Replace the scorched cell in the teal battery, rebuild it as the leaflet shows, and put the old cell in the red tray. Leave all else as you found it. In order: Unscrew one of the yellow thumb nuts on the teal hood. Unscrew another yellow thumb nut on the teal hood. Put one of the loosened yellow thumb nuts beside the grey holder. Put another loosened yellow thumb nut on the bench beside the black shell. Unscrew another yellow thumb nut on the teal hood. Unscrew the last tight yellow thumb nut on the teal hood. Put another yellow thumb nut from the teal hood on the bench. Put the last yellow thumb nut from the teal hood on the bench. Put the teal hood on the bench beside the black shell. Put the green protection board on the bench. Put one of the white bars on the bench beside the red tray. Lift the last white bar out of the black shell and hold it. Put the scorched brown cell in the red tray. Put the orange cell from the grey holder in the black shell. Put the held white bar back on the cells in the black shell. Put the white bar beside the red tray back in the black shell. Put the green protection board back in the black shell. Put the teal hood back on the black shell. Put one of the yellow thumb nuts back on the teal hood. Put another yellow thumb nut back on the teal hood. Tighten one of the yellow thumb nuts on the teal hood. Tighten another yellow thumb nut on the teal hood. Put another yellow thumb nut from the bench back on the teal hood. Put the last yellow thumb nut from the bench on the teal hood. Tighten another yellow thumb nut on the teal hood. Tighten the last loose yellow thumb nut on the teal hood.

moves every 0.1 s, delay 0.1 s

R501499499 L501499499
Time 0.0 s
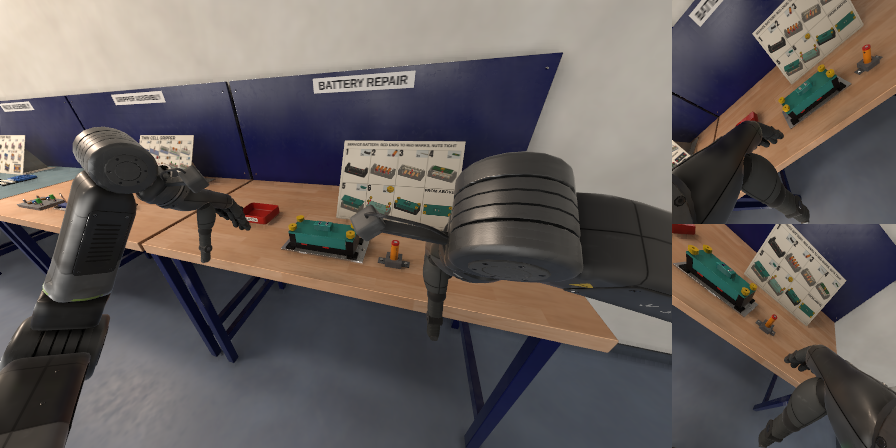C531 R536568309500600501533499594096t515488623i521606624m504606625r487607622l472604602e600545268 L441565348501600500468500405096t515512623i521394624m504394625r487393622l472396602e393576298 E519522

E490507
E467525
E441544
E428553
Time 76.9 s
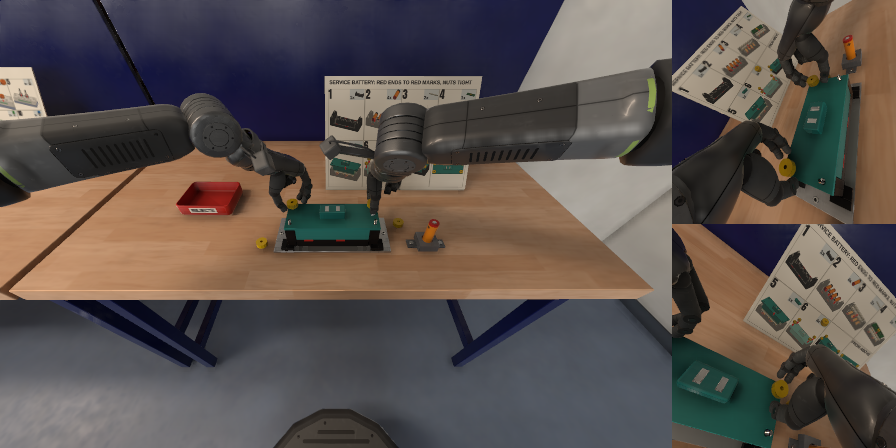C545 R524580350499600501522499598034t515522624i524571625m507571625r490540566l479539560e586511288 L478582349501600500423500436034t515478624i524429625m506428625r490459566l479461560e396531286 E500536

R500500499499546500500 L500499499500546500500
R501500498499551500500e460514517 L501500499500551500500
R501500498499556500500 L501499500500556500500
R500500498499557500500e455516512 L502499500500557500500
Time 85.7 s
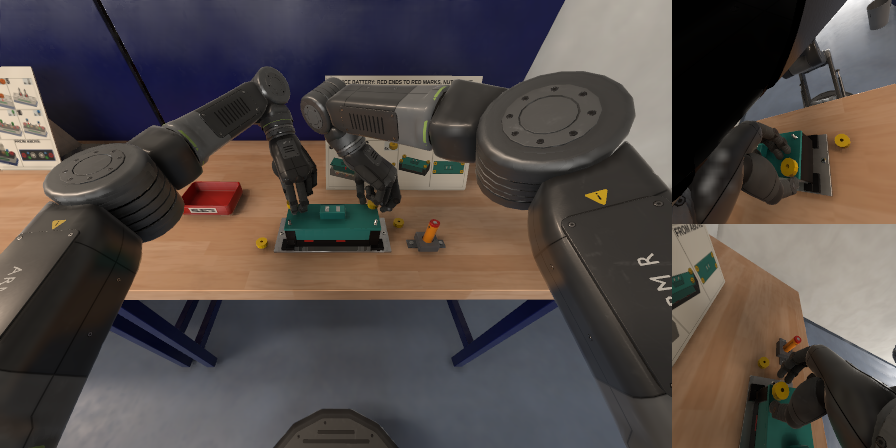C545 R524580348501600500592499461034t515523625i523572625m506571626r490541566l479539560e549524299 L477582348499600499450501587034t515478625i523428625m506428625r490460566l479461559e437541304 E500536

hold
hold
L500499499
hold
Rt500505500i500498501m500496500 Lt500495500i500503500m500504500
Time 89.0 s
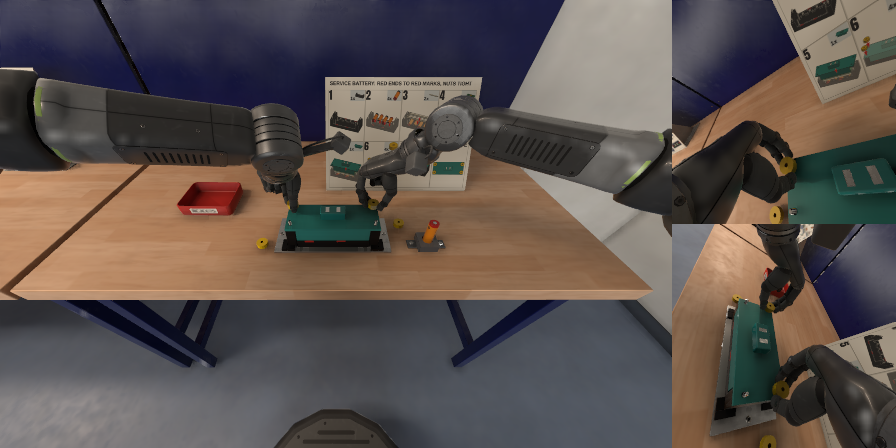C545 R522580350500600501412499548017t516530624i524562625m505562626r490542556l478542551e604534288 L477583350501600501540501408017t515471624i524438625m506440625r490457556l478458551e417514291 E500536

R502499501498448500500t497518494m500489495 L502499500500447500500
R502499501499444500500 L502499500500443501500e552508514
R501499501499443501500 L502499499499442500500e550511512
R501499500499445500500 L502499498500444500500
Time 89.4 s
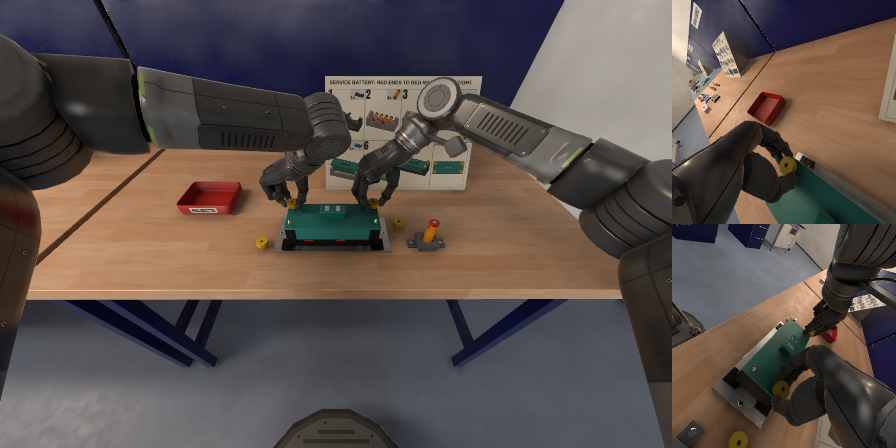C545 R522580350500600501403500476017t515531623i524562625m505563626r490542556l478542551e590542297 L476582350500600502591501460017t515471624i524438625m506440625r490457556l478458551e436514296 E500536

R501499499499449499500 L503499498500449500500
R501499499499457499500e438493509 L502499498500457500500i498511496m500510496e529520508
R501498499499475499500 L502499499500475500500
L502499499500491500500
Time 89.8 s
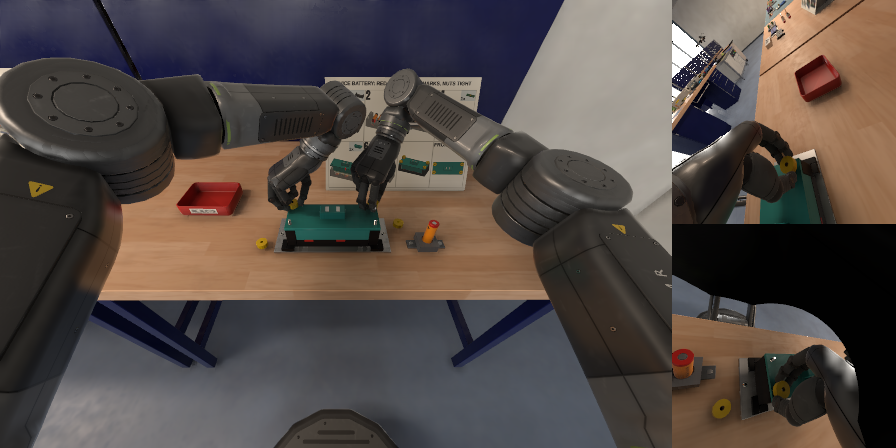C545 R522580349499600500444499417017t514530623i524562625m505563625r490542556l478542551e566542303 L476582349499600501595500531017t516470623i524437625m506440625r490457556l478458551e450522299 E500536

hold
hold
Rt499512497i499493498m500492497 Lt501488497i499508498m500507498
R500499498t500503499i500498499m500498499 L501499498t500497499i500502499m500502499
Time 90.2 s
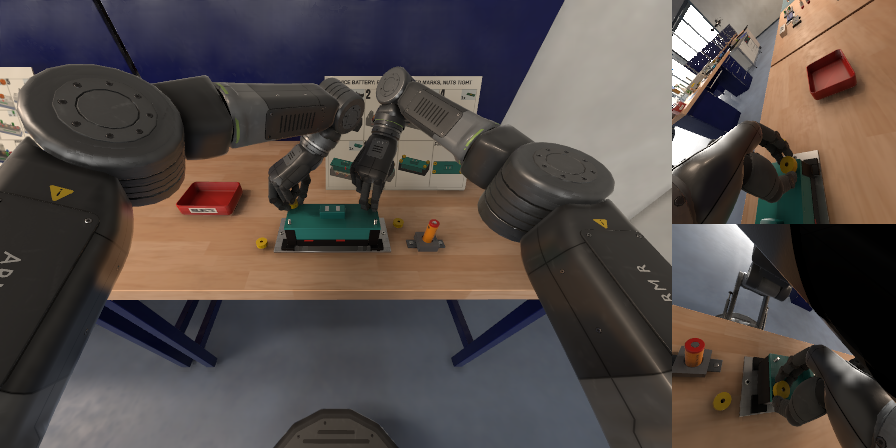C545 R522580349499600500450499413017t514530623i524562625m505563625r490542556l478542551e562541304 L476582349499600501592501539017t516470623i524437625m506439625r490457556l478458551e451522300 E500536

Rt500499500i500501500m500501500 Lt500501500i500499500m500499500
R500498498500504500500t500499500i500502500m500501500 L501499499500504500500t500501500i499499500m500499500
R500499498500523500500t500498500i499502500m500502500 L500499499500523500500t500502500i499498500m500498500
R501499498500545500500t500498500i500502500m500502500e557500491 L500499499500544500500t500503500i500498500m500498500
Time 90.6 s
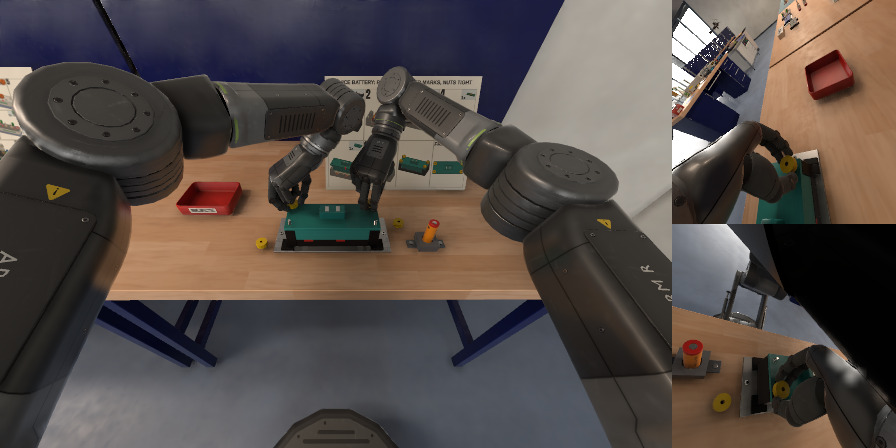C545 R522580349500600500445500416021t514528624i524564625m505565626r490542556l478542551e563541303 L476582349499600501594501533021t516472624i524435626m506437626r490457556l478458551e451522299 E500536

R501498498499555501500t500494500i499507500m500507500r500499502l500499501 L500499499500554500500t500507500i500494499m500491499r500501502l500501501
R500498499499558501500i500508500m501507499r500497503l501497503e562495479 L500499500500557500500t499505501i500494500m500490500r500503503l501503503e464479488
R499499499500558501500t501496500i500505500r500498506l500498505 L499499500500557500500m500491500r500502506l501502506
R499499498500557501500m501501500r500499504 L498499499500555500500i500499500m500497500r500501504l500501504
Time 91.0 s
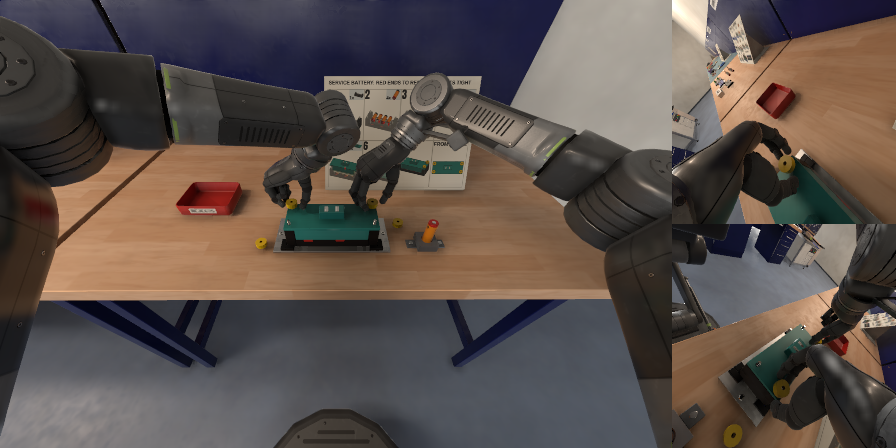C545 R522580350500600500402500479033t514523624i523571625m506572625r490540558l479539553e587540297 L476582350499600501590501456034t516478624i524429625m506429625r490459558l478460553e438513295 E500536

R498498498500552501500r500500503l500500502e531475476 L499498498500551499500m500501500r500500503l500500503e456496487
R498498499500547501500r500500502l500501503 L499498498500546499500r500500502l500500502
R499498500501544501500t500500501m500499500r500500502e507465483 L499499499500542500500r500500502
R500499500501541501500r500500502 L499500500500540500500r500500502l500500502
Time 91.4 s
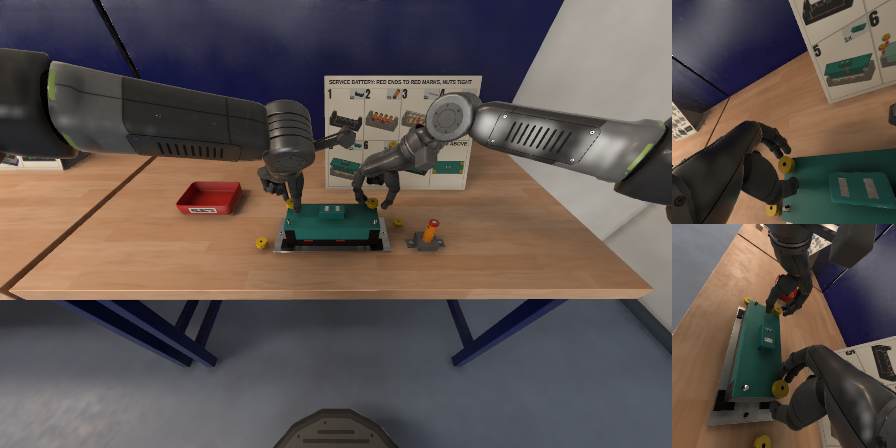C545 R522580350500600500414500551034t515522624i524571625m506572626r490540562l478540557e602530288 L477582349500600501537501407034t515478625i524429625m506428625r490459562l478460557e420511290 E500536

R500498500500540501500r500500502l501500501 L499499500500539499500r500500502
R499499499500540500500r500500502e481465494 L499500499500539499500r500500502e468516490
R499499498500540500500r500500502e478475500 L499499500500540499500r500500502l501500501
R500498498500541500500l500499501e480489506 L499499499500540500500
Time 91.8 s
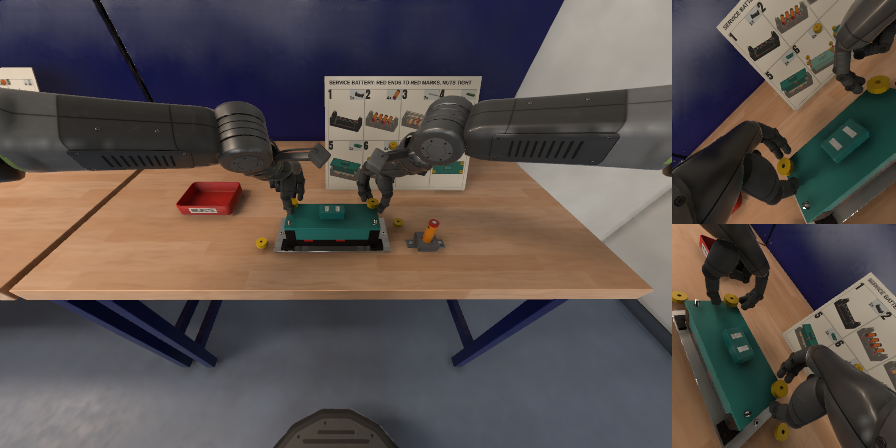C545 R523580350500600501456499590034t515522625i524571625m506571626r490540565l479540558e598515283 L478582349501600500479501402034t515478625i524429625m506428625r490459565l478460558e405516286 E500536

R500498499500542500500 L499499500500540500500
R500500500500542500500 L499500500500540500500e485531503
R499500500500541500500 L499499500500540499500e490540508
R500499499500542500500 L499499499499542500500
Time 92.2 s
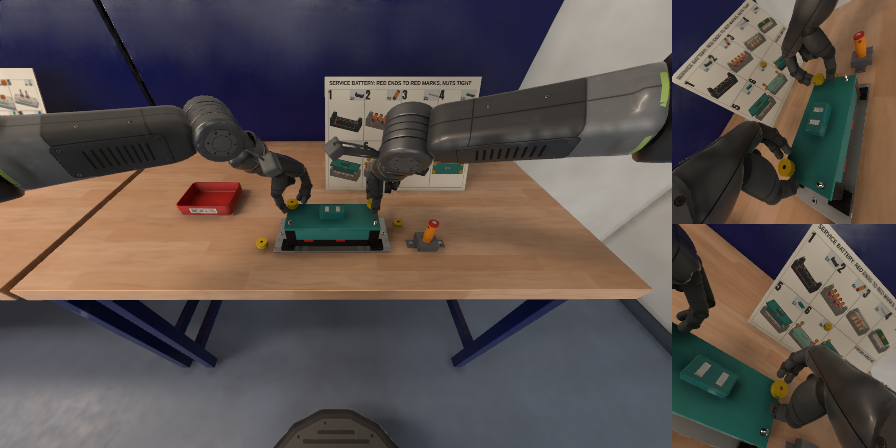C545 R524580350499600501515499599034t515522625i524571625m506571626r490540566l478539559e588510286 L478582349500600500428500430034t515478625i524429625m506428625r490459566l479460559e397526285 E500536

R500499499500543500500e459494510 L499499499499543500500
R501498499500546500500e459503514 L500498499500546500500
R501499498499551500500 L500499499500551500500
R501501498499555500500 L501500499500556500500
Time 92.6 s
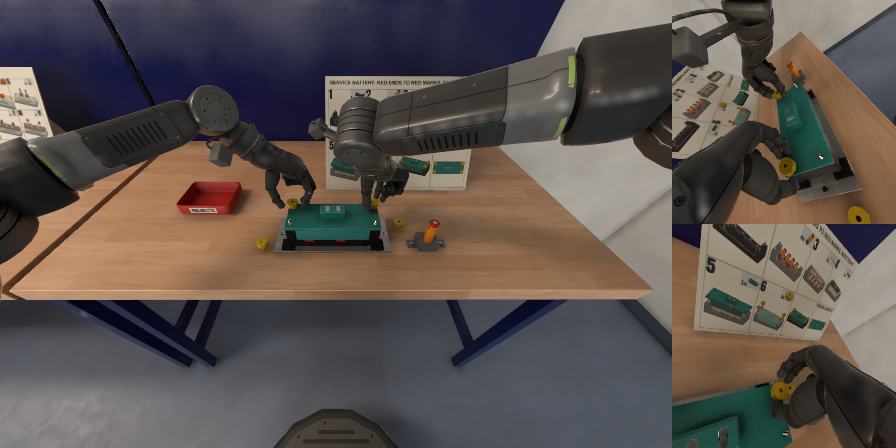C545 R525580350500600502572499570034t515522625i524571625m506571626r490540566l478539559e573508290 L477582349500600499401500487034t515478625i524429625m506428625r490459566l479460559e400538290 E500536

R500501499499557500500 L502501500500558500500
R500500499499557500500 L502500499500557500500
R500499498499555500500 L502499499500555501500
R500499497499547500500 L502499498501548502500e565490513
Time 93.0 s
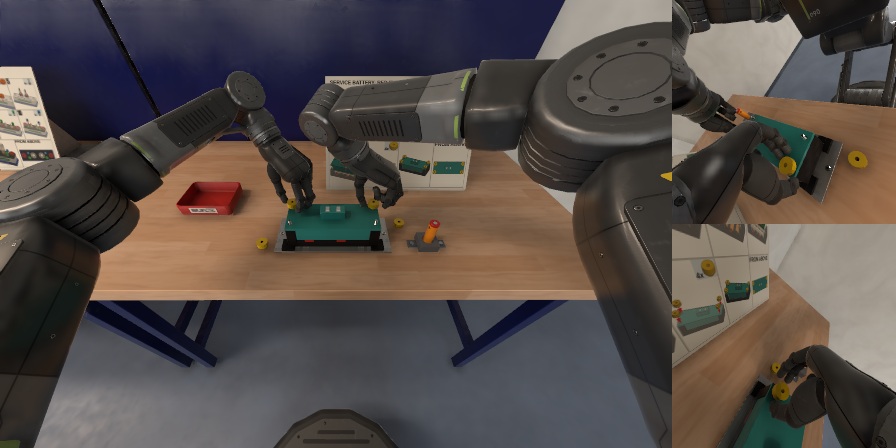C545 R524580348501600501600499494034t515523625i524571625m506571626r490540566l478539559e556516296 L477583348501600499424502565034t515478625i524429625m506428625r490459566l479460559e421544301 E500536

R500500498500527500500 L502498498501528502500
R501499498500509500500
R500499498500501500500
L499499498500500501500
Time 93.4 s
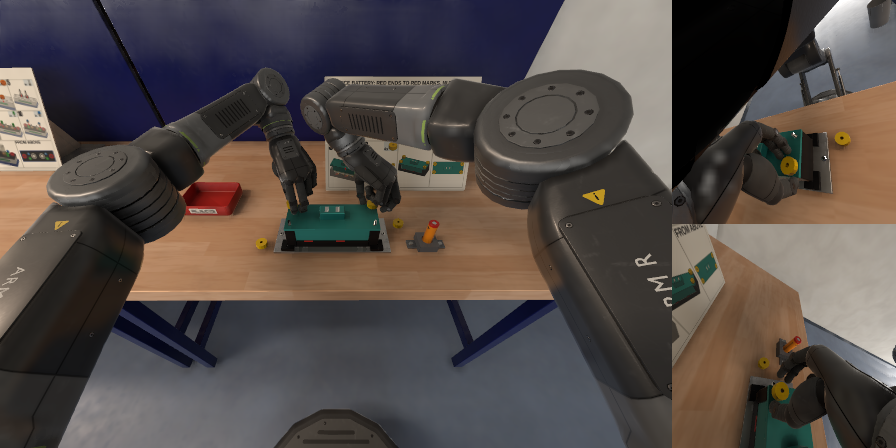C545 R524580348501600500592499461034t515523625i524571625m506571626r490540566l478539559e548523299 L476583349500600499450500587034t515478625i524429625m506428625r490459566l479460559e437541304 E500536

hold
hold
hold
hold
R501498498
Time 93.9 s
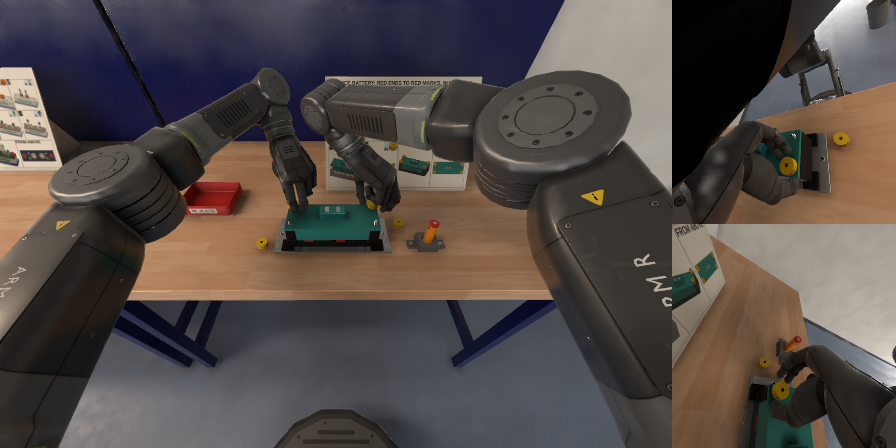C545 R524580348501600500592499461034t515523625i524571625m506571626r490540566l478539559e548523299 L476583349499600499450500587034t515478625i524429625m506428625r490459566l479460559e437541304 E500536

L501498497
hold
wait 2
Rt500505500i500496500m500496500 Lt500495500i500503500m500504500
Rt500506500i500495500m500495500 Lt500494500i500504500m500505500
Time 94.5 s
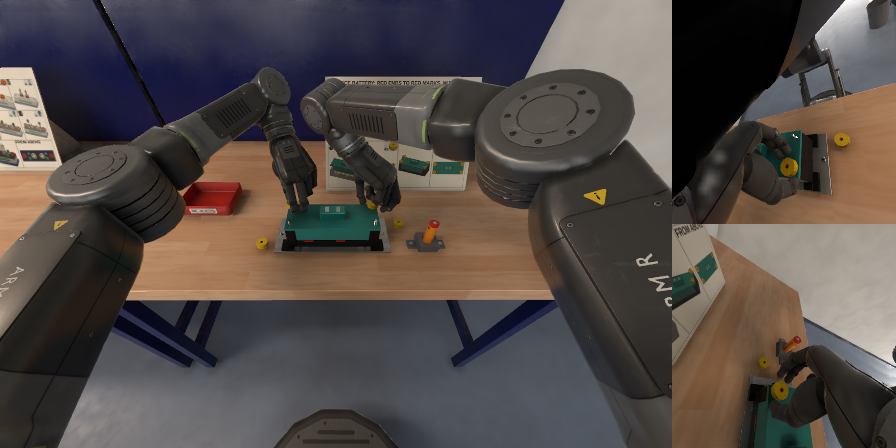C545 R524580348501600500592499461034t515523625i524571625m506571626r490540566l478539559e548523299 L477582348499600499450500587034t515478625i524429625m506428625r490459566l479460559e437541304 E500536

R500499498t500506500i500495500m500494500 L500499499m500505500
Rt500503500i500495500m500494500 L499499499i500504500m500505500
R501499498t500500499i500495500m500494500 Lt500500499i500504501m500505500
R502499499i500495500m500494500 Lt500501500m500505500
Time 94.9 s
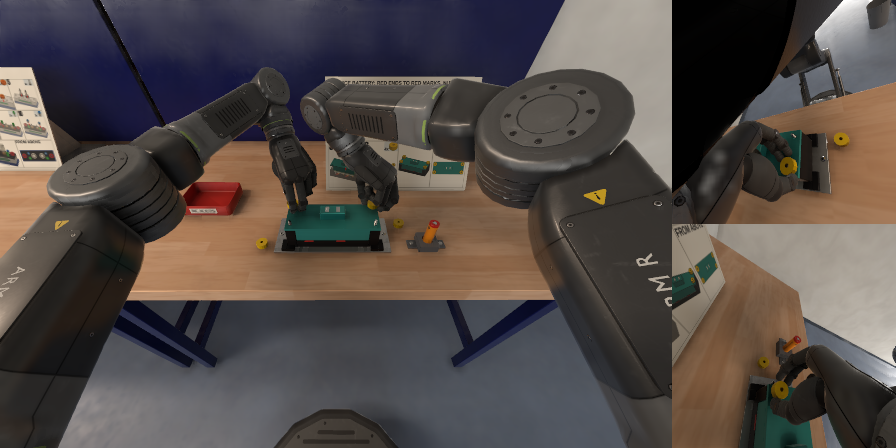C545 R524580348501600500592499461023t515527625i524566625m506565626r490540566l478539559e548523299 L476582349499600499450500587025t515473625i524433625m506434625r490459566l479460559e437541304 E500536

Ri500495500m500499500 Li500505500m500505500
R501499499500496500500t500501500i500494500 L501498497500496500500i500507500m500505500
R500499500500477500500t500505499i500498499m500497498 L500498498500477500500i500507500m500500499e471500495
R500499500500456500500t501513497i499496498m499493497r500501498l501501498 L499499499500456500500t500493499i499503499m500502499
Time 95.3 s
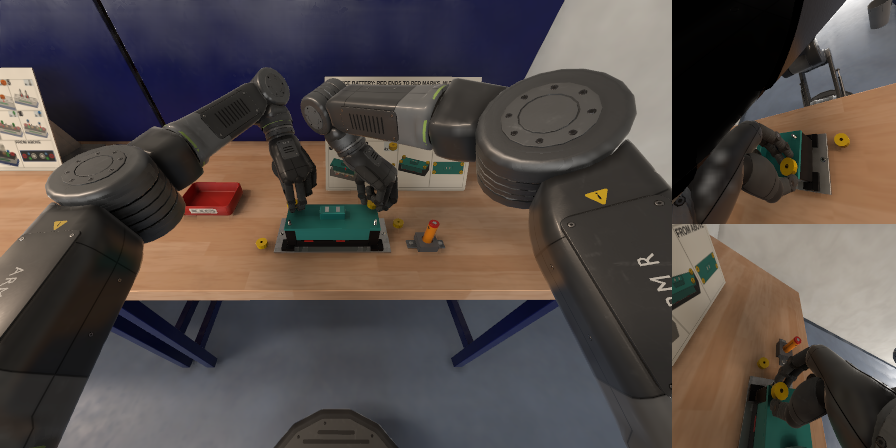C545 R524580348501600500593499463022t515525624i524561626m506562626r490540566l478539559e549523299 L476582348499600499449500586021t515475625i524438626m506439626r490459566l479460559e436541304 E500536

R500499498500445500500t501518495i498494497m499491496r500500497 L498499499501445500500t501484496i498505497m500505497r500500498l500500498e434501481
R500498497500443501500t501519495i498493498m499491497l501501497e543485492 L499499499501442499500t503477493i497508496m499511496r500500497
R500498498500443501500t500519494i498491497m500490496r500500497 L500498499500441499500t503478493i498510496m499513495l501500497
R501498498500444500500t499519494i498490496r500500497l500500498 L501498499500443499500r500500497e456486473
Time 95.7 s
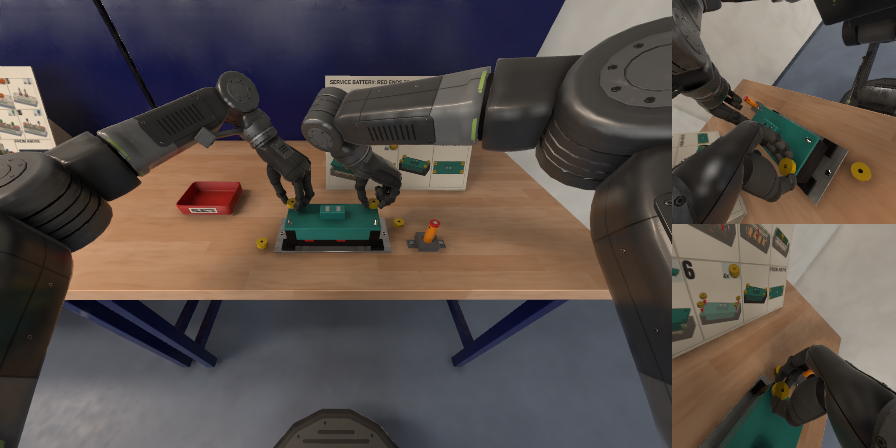C545 R525580349501600500594499533017t517528624i524561625m505561625r490540563l479540557e562515295 L477582348499600499405499531018t514471624i524439625m506438626r490459564l479460558e412540297 E500536

R501498498500449500500m500490496r500500497l500500498 L501498499501448499500t503481494r500500497l501499498e469475475
R501498498500453500500t498519494r500500497l500500498 L500498499501453499500t503480494l500500498
R502498498500457501500e540506489 L500498499501456499500i498509497r500500497l500500498e491469483
R502498498500459501500r500501497l500501498 L500499499501458500500
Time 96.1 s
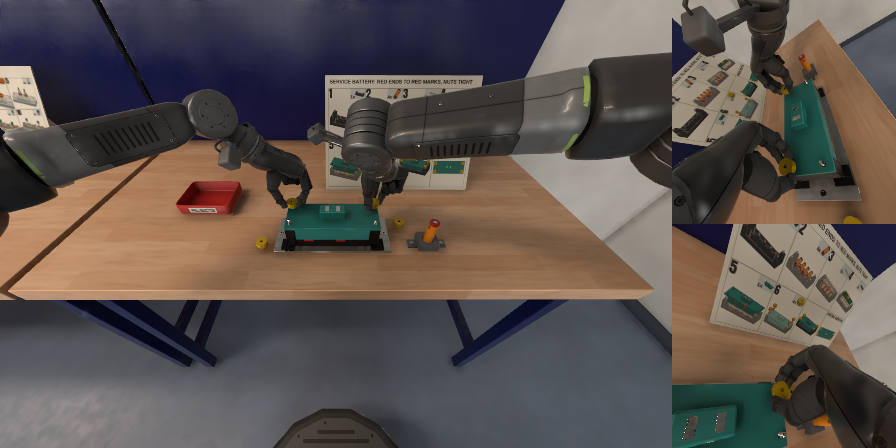C545 R524580349501600501545499589017t517529624i523561625m506561625r490540560l479540555e581513291 L477582348501600499410500457017t515471624i524440625m506438626r490460561l479460555e398532287 E500536

R502498498500461501500 L500498498501460500500r500499497l500499498
R502499499500461501500e532516491 L500499498500460500500
R502499499500459501500t497518494i499488496m500489495r499501499l500501498 L500499499500458500500e518480503
R502499499500459501500 L500498499500458501500m500513494r500499498l500499498e520490509
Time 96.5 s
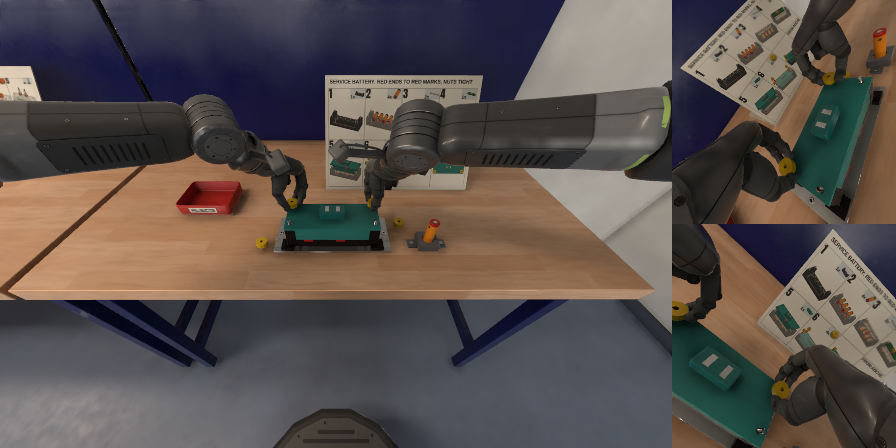C545 R523580350500600501487499599017t517530624i523562625m505561625r491541557l479541553e595518286 L477582349502600500449501414017t515471624i524440625m506438626r490459558l479459553e400519283 E500536

R502499499500459501500 L500498498500458501500
R502499499500459500500t497517494r500501499 L500499499500458501500
R502499500499460500500 L501499499500459501500r499499499
R502499500499459500500 L500499498500458501500
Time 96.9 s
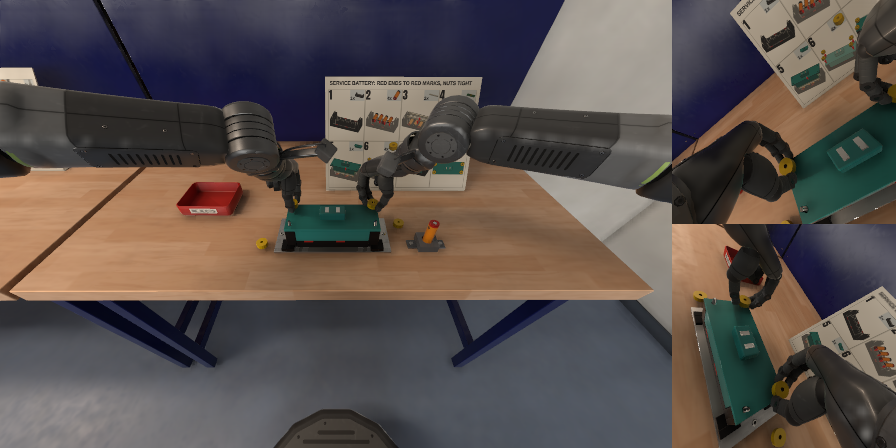C545 R523580350500600502433499574016t516530624i525561625m506561626r490542557l478542551e603527285 L477582349502600501508500400017t515471624i524440625m507438626r490458556l478458551e410514287 E500536

R502499500499457501500 L500499498500456501500e542492512
R502499500499453501500 L500499498500453501500
R502499500499448500500 L500498497500448501500
R502499499499445500500 L500498497499444500500e548508514
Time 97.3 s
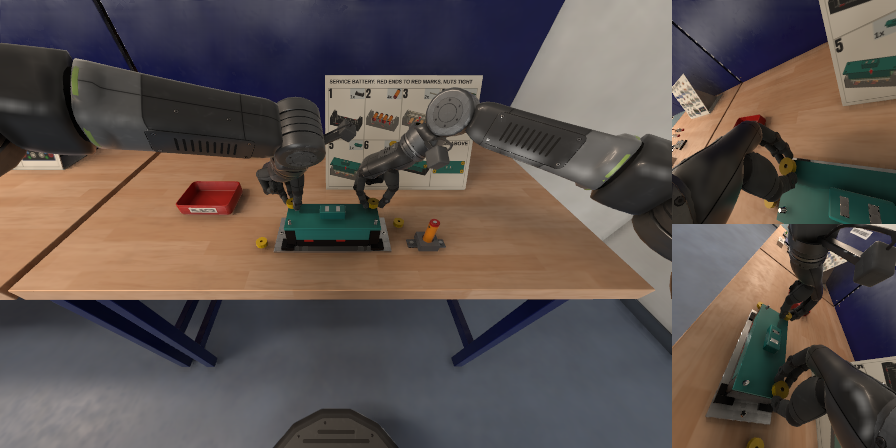C545 R522580349499600501402499520016t515530624i525561625m506561626r490542556l478542551e600538291 L476582350501600502566501425018t516471624i524439625m507438626r490458556l478458551e426511292 E500536

R501499499499444500500 L501498497499444500500e549510512
R501499499499444500500 L501498497500444501500
R501499499499445499500 L502498497500445500500e536523511
R501499499499454499500e433492512 L502499497499454500500t500480493r500499500
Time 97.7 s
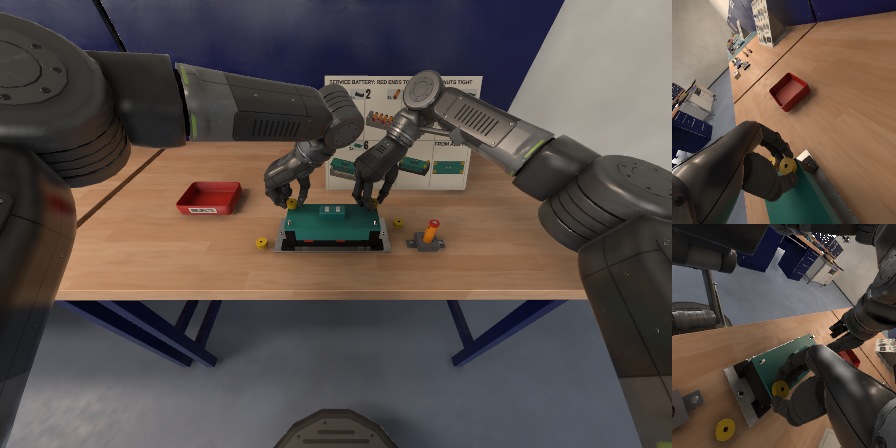C545 R522580349499600501418499442016t515530623i525561625m506561626r490542556l478542551e579543301 L476582349499600502600501497018t516471624i524439625m507438626r490458556l478458551e444516297 E500536

R501498499499473499500 L502499497499474500500
hold
hold
Rt499514496i498491497m500489496r500501500 L502498498t499484495i498508497m499511495
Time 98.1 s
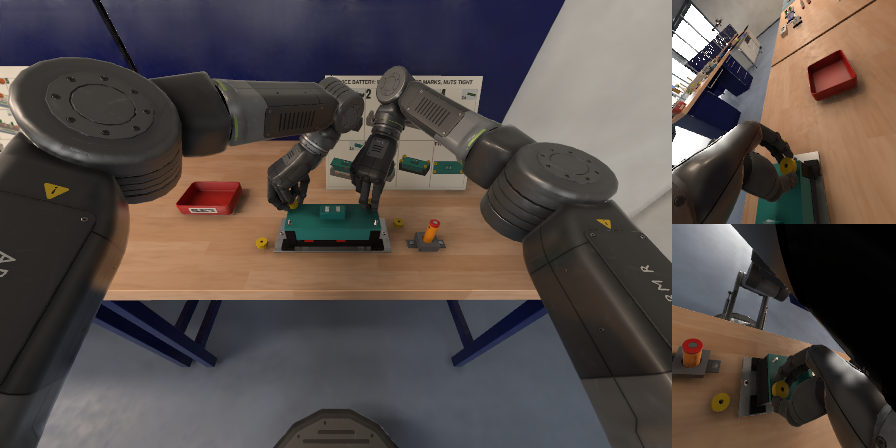C545 R522580348499600499450499413016t515530623i525561625m506561626r490542556l478542551e563541303 L476582349498600501592501539017t516471624i524439625m507438626r490457556l478458551e452521299 E500536

R502498498t500506498i499496499m500495498 Lt500493498i499504499m500505498
Rt500499500i500501500m500501500r500499500 Lt500501500i500499500m500499500
R502498498500505500500r500499500 L502499498500504500500t500501500
R502498498500524500500t500499500i500502500m500501500 L502499498500524500500t500502500i500498500m500499500
R502498498500544500500t500498500i500502500m500502500e554501491 L501498498500545499500t500502500i500498500m500498500e478478491
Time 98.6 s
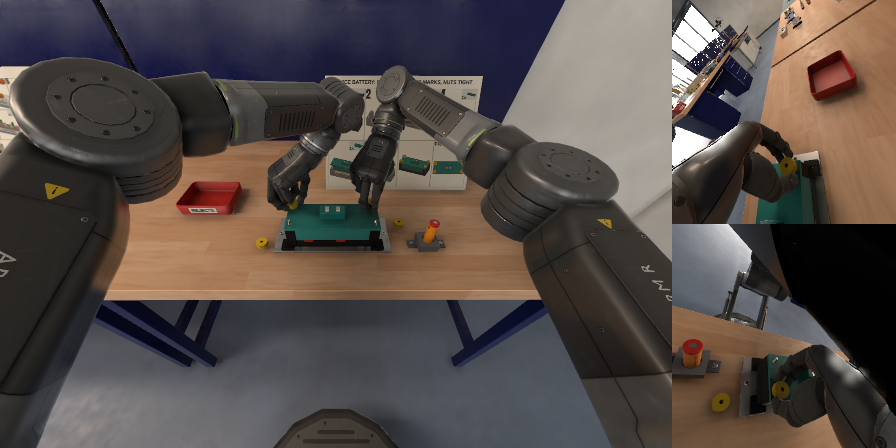C545 R522580348499600500448499414020t515528624i525563625m505563626r490542556l478542551e564540303 L476582349498600501593501538021t516473624i524437626m507436626r490457556l478458551e451521299 E500536

R501498498499556500500t500495500i500505500m500504499 L501498498500555499500t500505500i500496500m500495500
R500498499499559501500t500494501i499508500m500507499r500498503l500499501e561496479 L500498499500557500500t499505500i499493499m500491499r500500503l500501501
R500499500500558501500t500496501m501506498r500499506l501498505 L500500500500557500500t499503500i499493499m500494499r500502506l501502505
R500499499500558501500i499504500m501504499r500499505l500498504 L499499500500557500500r500504505l500502504e456489486
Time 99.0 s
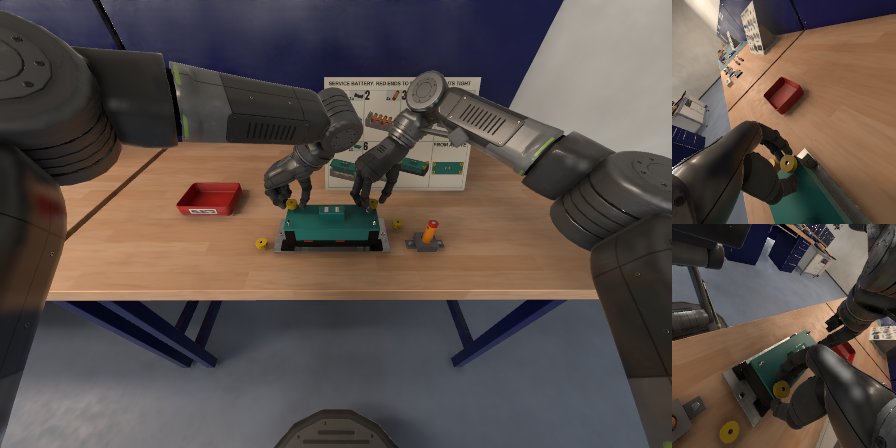C545 R522580350500600500405500469029t514524624i525568625m506569626r490541557l478542551e587540298 L476582349500600501594501467030t516477624i524432626m507432626r490457556l478458551e439512295 E500536

R498499498500553502500t501500500m501501500r500500503l501498506e532476476 L499498499500552500500i500499500r500502505l501502504
R498499498500547502500m500499501r500500502l500499504 L499498499500546500500i500501500r500499503l501502503
R499499499500544502500i500499500r500500502l501500504 L499499499500543499500r500499504l501501503
R499500500500542501500m500499500r500500502l500500502e498466488 L499500500500541499500i500501500r500500502
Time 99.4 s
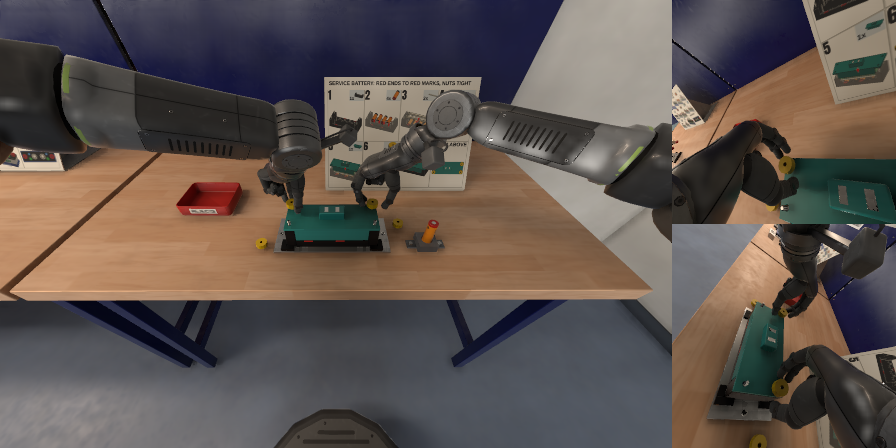C545 R523580350500600501410500543034t515523624i524572625m507572625r490540562l479539557e602531288 L477582350500600501545501410035t515478624i524428625m507428625r490460563l479461556e421510290 E500536

R499499500500540500500r500500502 L498500500500539500500e466513490
R499498499500540500500r500500502 L499499499500539500500r500501501l500499501
R499498498500542500500r500500502e482480501 L499498499500540499500
R500499499500543500500e481493508 L499499500500541499500
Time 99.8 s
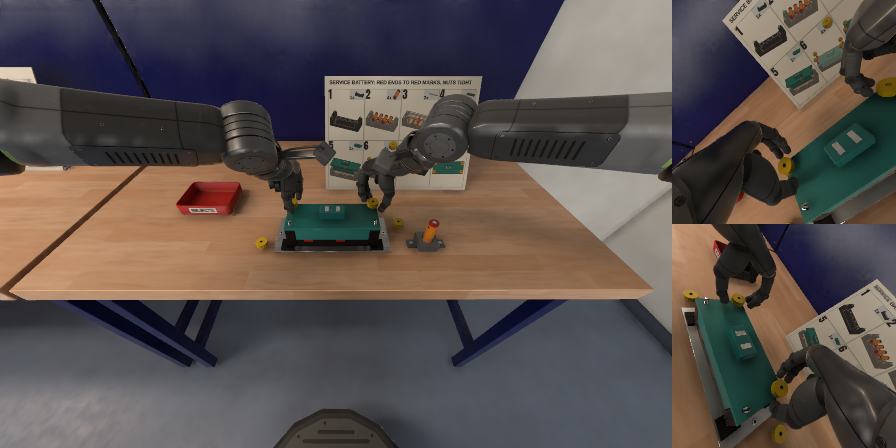C545 R523580350500600501450499586033t515523624i524571625m507571625r490540565l478539559e599516283 L478582349500600500487500401034t515478624i524429625m507428625r490460565l479462558e406515285 E500536

R500499500500542500500 L499499501500541499500l500500501
R500499500500541500500 L500499500500541500500
R500499499500542500500 L500500499500541500500e491541509
R500499498500542500500 L499500499500541500500
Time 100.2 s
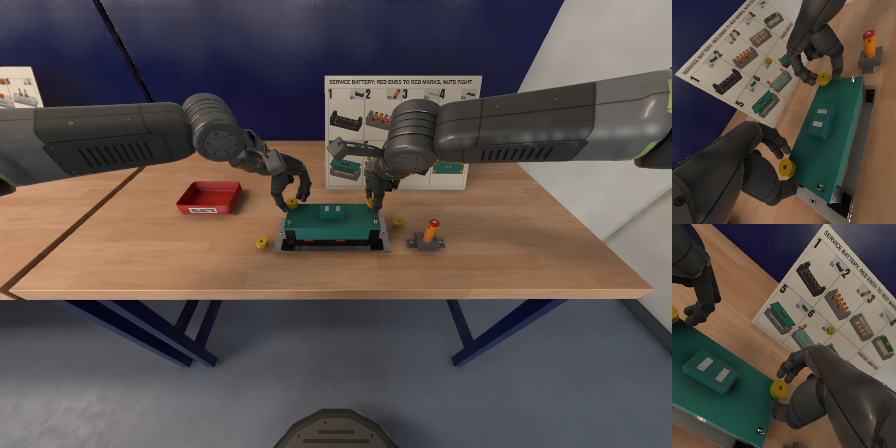C545 R524580350500600501509499600033t515523624i524571625m507571625r490540566l478539559e589512287 L478582349500600500432500426034t515478624i524429625m507428625r490460566l478461559e397525284 E500536

R500499498500543500500e458494511 L498500499499543500500
R500500498499547500500 L500499499500546500500
R501499499499552500500e457513517 L501499499500552500500
R500499499499555500500 L501499500500556500500
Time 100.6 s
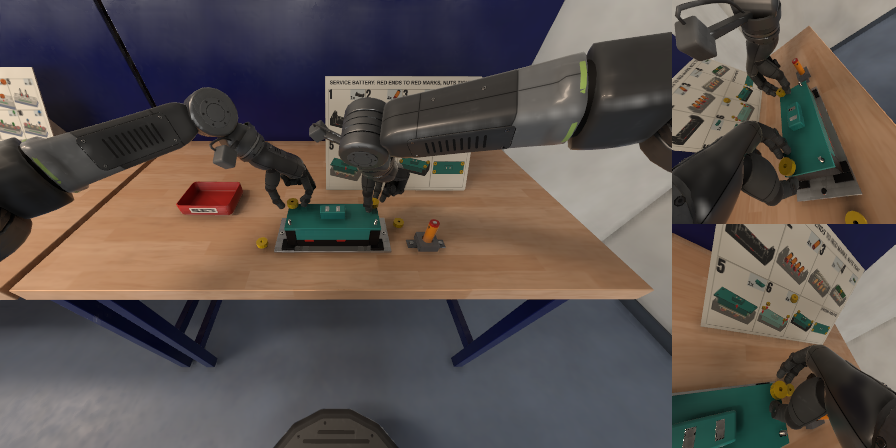C545 R525580349500600501567499575033t515523624i524571625m507571625r490540566l478539559e573509291 L477582348500600499402500480034t515478624i524429625m507428625r490460566l478461560e400539291 E500536

R500501498499557500500e455519514 L502499500500558500500e556506527
R500500498499558500500 L502499499500558501500
R500498498500557500500 L501498498500557501500
R501499497499546500500e471524508 L501499497500547501500e562493512
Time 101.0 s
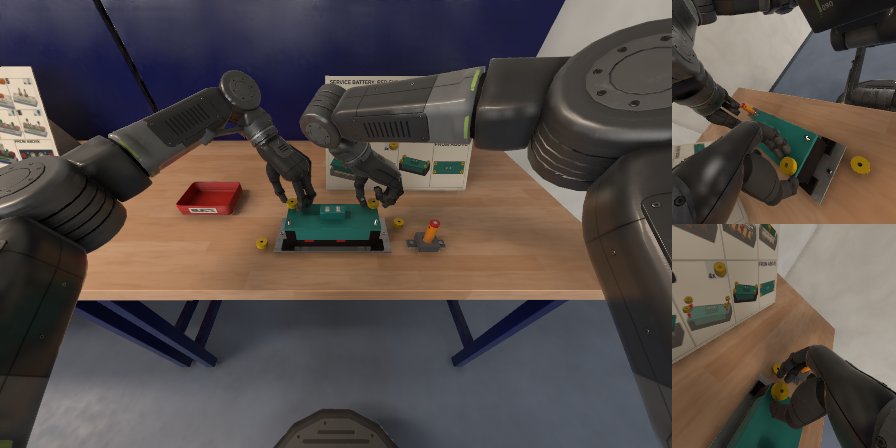C545 R525580348501600501600499502033t515523624i524571625m507571625r490540566l478539559e556517297 L477582348501600499419501558034t515478624i524429625m507428625r490460566l478461560e421543301 E500536

R501500498499524500500 L502498498500525502500
R500499498500507500500 L500497498
hold
hold
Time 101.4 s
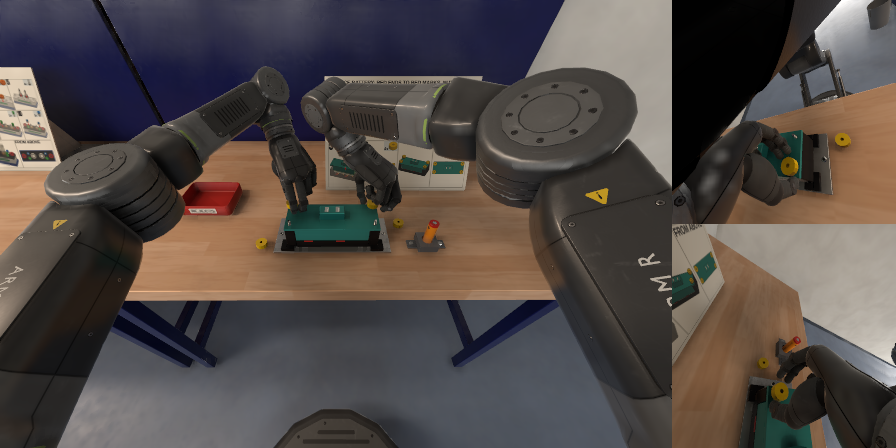C545 R524580348501600499592499460033t515523624i524571625m507571625r490540566l478539559e548523299 L476582348500600499451501587034t515478624i524429625m507428625r490460566l478461560e437541304 E500536

hold
hold
L501499499
R501499499 L500499499
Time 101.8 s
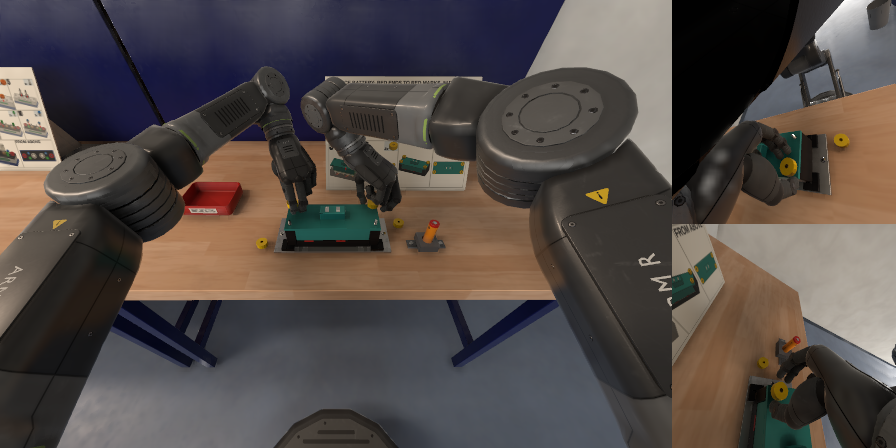C545 R524580348501600499592499461033t515523624i524571625m507571625r490540566l478539559e548523299 L476582348499600499450500587034t515478624i524429625m507428625r490460566l478461560e437541304 E500536

hold
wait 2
Rt500505500i500495500m500495500 Lt500496500i500504500m500505500
R500499499
Ri500495500m500495500 Lt500496500i500504500
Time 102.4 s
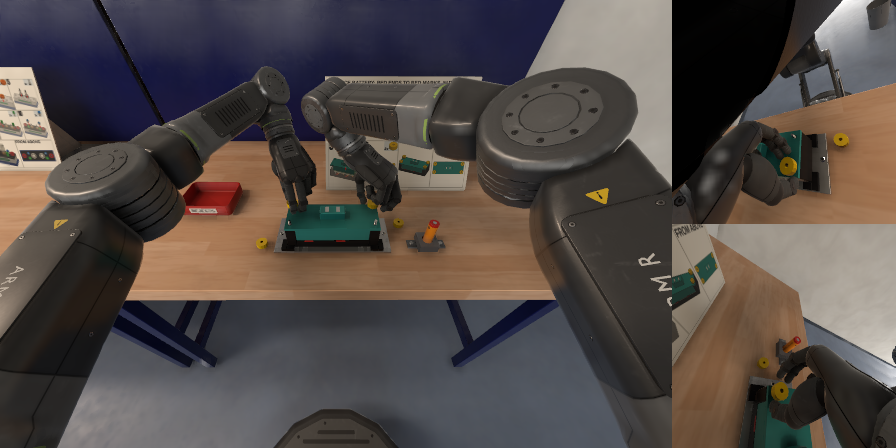C545 R524580348501600499592499461032t515523624i524570625m507571625r490540566l478539559e549523299 L476582348499600499450500587033t515477624i524429625m507429625r490460566l478461560e437541304 E500536

Rt500499500i500495500m500495500 L501500499t499496500i500504500m500505500
Ri500495500m500495500 Li500504500
R501500499i500495500m500495500 Lt500496500i500504500m500505500
Ri500494500m500495500 L500498498t500501500i500504500m500505500
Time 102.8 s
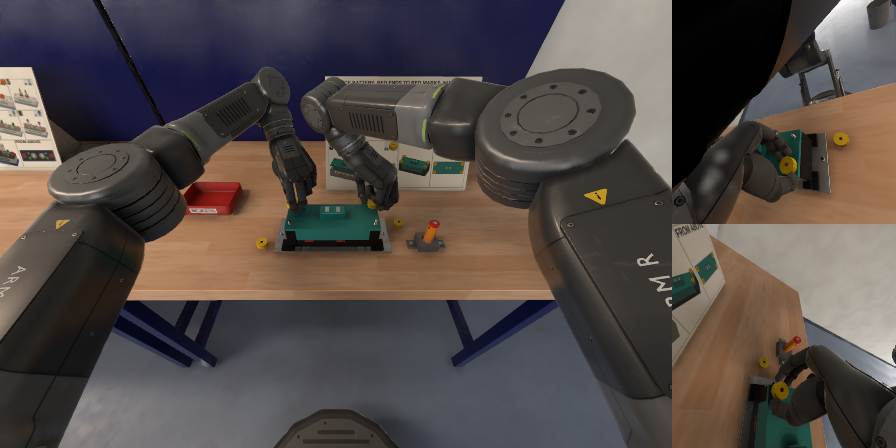C545 R524580348501600499592499461023t515525624i524563626m507564625r490540566l478539559e548523299 L476582349499600499450500587022t515472624i524435625m507436625r490460566l478461560e438541304 E500536

R501499499500496500500t500504499i499498499m500498499 L500498498500496500500i500499500m500505500
R500499499500477500500t501513498i499495498m499495498r500500498l500501498 L500499498501477500500t501492498i499503499m500502499r500500499l500500499
R499499499501456500500t502520495i498492497m499493496r500500497l501500497 L500499499501456500500t501483495i499506498m499505497r500500497l501500497e444502489
R500498498501445500500t502521494i498490497m499492496l501501497 L499499498500445499500t502476493i499510497m499507496
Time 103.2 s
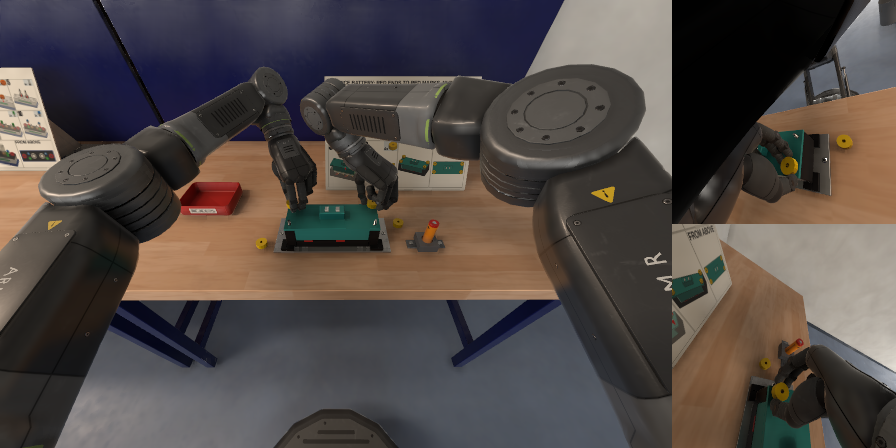C545 R524580348501600499596499474020t515526624i524561625m506561625r490540566l478539559e550521298 L476582349498600499439499580021t515473624i524436625m507439626r490460566l478461560e432541303 E500536

R501499498500444500500t501521493i498489496m500489495r500500497l501501497 L500499497500443499500t503479493m499508496r500500497l501499497e438497477
R501499498499444500500i498488496m500490496r500500497e545492492 L501498497501442499500t505480494i498510497m500509496r500500497l501499497
R501498498500444500500t499520494l500500498 L502498497501443499500i498510497
R501498498500448501500t498519494r500500497l500500498 L502498498500448498500r500500497l500500498e468479475
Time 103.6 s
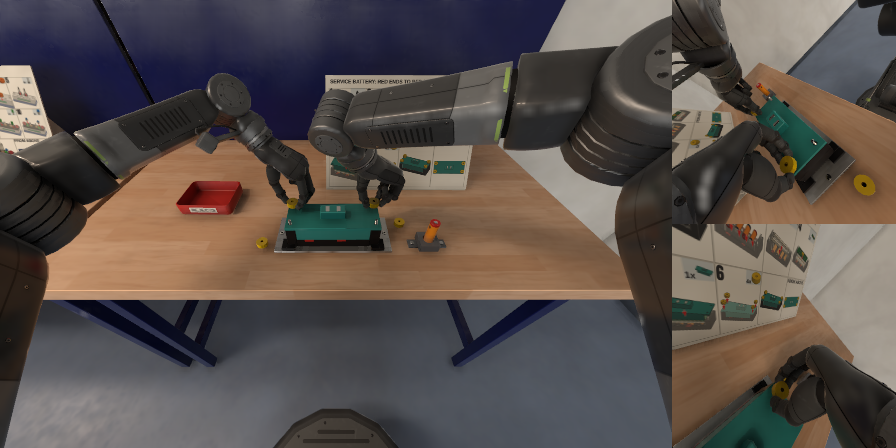C545 R525580349501600500586499552017t517529624i524561625m506560625r490540562l479540555e567513294 L477582349499600499401499511017t512469624i524437625m506439625r490460562l479460556e407539294 E500536

R502498498500454501500 L502498498500454498500t506480494m499508497r500500497l500500498
R502499499500457501500r500501497l500501498e539506489 L502498498501456499500e492468484
R502499499500459500500 L503498497501458500500t506479493r500499498l500499498
R502499498500461500500 L503497497501460499500
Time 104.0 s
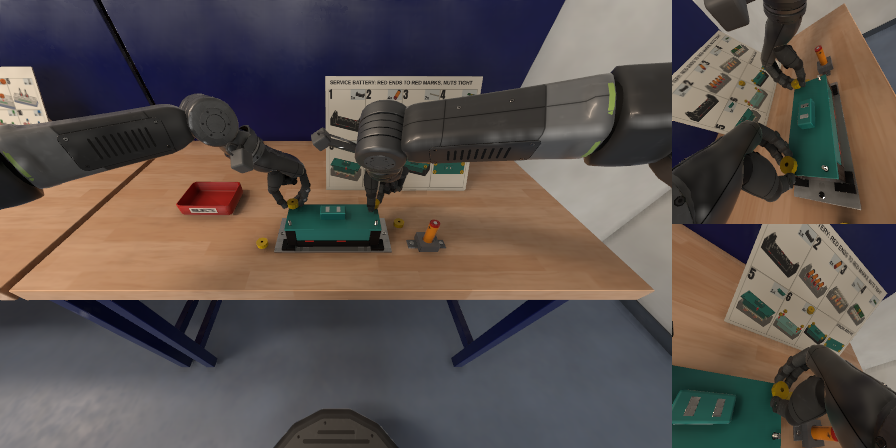C545 R524580350500600501531499595017t516529624i524561625m506561625r490540559l479540553e586514289 L477582349500600499418500443017t513470624i524437625m506440624r490460559l479460553e398528285 E500536

R502499499500461501500t498519494r499501498l500501498e531515491 L503497498500460499500
R502499499500460501500 L503498498500459500500t507479493r500499499l500499499e520478503
R502499499500458501500 L504498498501458501500e521489509
R502499499499459501500m500489495r500502499 L504498498501458500500
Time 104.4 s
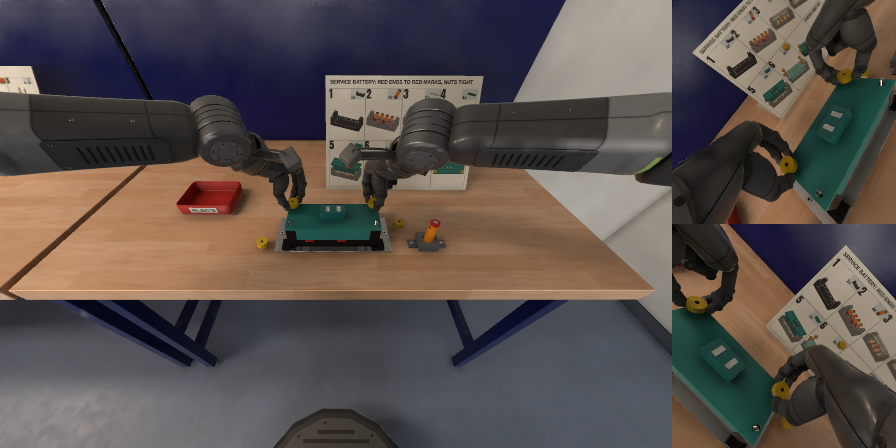C545 R523580350500600501472499596017t515529624i524561626m506561625r490542556l478542551e598520286 L477582349501600499463500407016t513470624i524437625m505440625r490459558l478459552e402517283 E500536

R502499500499460501500 L504498499501459500500i498511497r499499499
R502499500499460501500 L504498499500459500500
R503500500499458500500 L504498499500457501500e543488513
R503500500499458500500 L504498500500457501500e546491513
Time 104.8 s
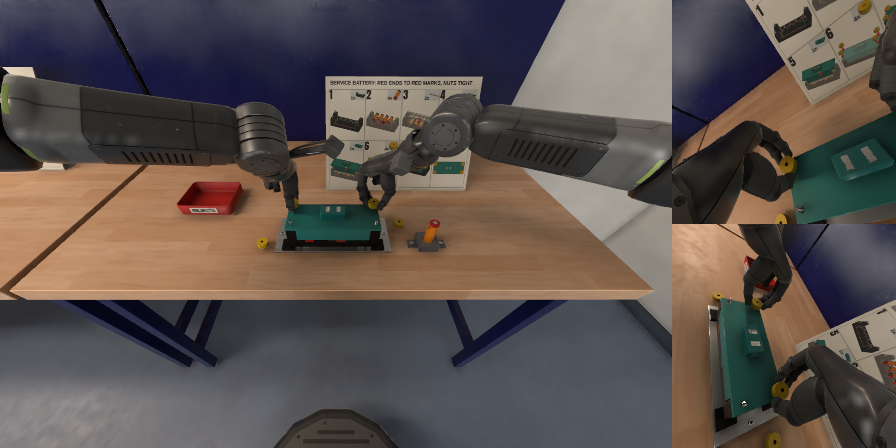C545 R523580350500600501423499563017t515529624i524560625m506561625r490543556l478542551e604530286 L477582350501600501523500403016t513470624i523437625m505440625r490458556l478458551e413513288 E500536

R502500501499454501500 L504498500500454501500e548497514
R502500501499448500500 L504499500500448500500e549504515
R503500501499444500500 L504499500501444500500e550510515
R503500500499443500500 L503499500500442500500e548517515
